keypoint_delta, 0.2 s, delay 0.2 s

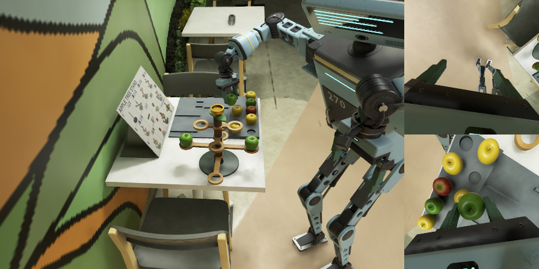R 99 897 1432, 16 97 -20, -80 1 -59, 54. L 331 572 568, 0 100 0, -39 0 92, 110. Base. Camera 1749, -3 61 79, 100 5 0

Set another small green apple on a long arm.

R480504397492501490506500505 L500500500 B500500500
